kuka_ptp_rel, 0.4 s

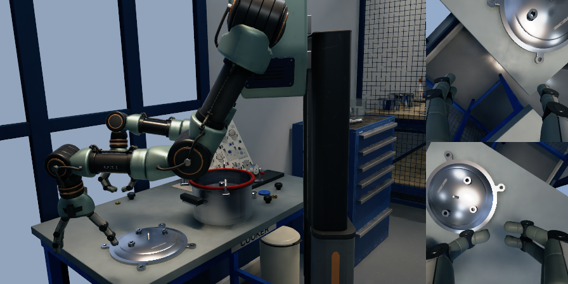R joints 21 -7 79 6 -98 8, 546 -136 150, 2 21 -98, 100 -9 0, 20, tips 0 -19 129, 12 18 130, -12 18 131. L joints 23 -8 69 2 -94 8, 540 146 109, -5 -15 -99, -99 -9 6, 126, tips 0 75 145, 12 -74 147, -12 -74 147. Torso joints 943. Base. Camera 102 1025 556, 10 -97 -20, -99 -9 -4

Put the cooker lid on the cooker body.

R: PTP_REL {A1 1.88, A2 -0.20, A3 -3.51, A4 -0.30, A5 1.15, A6 0.14}
L: PTP_REL {A1 2.04, A2 0.75, A3 -3.85, A4 1.00, A5 1.34, A6 0.02}
SET_base({forward -87.0, left -48.8, turn_left 0.86})
